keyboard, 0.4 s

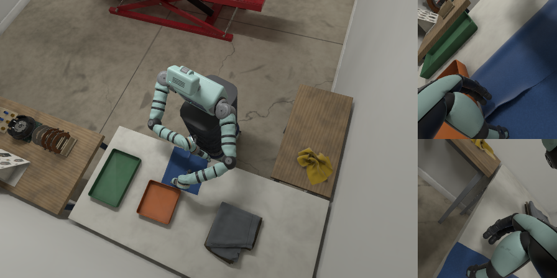R -180 1516 450, -2 100 1, 85 2 -53, 48, tips 13 9 104, 18 70 105, 3 70 105. L -350 1546 288, 14 99 -2, 97 -14 -20, 48, tips 13 -9 105, 18 -69 106, 4 -69 105. Base. Camera 1580, -9 93 36, 99 10 0

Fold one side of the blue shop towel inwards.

R> x1 L> d12 f10 s6
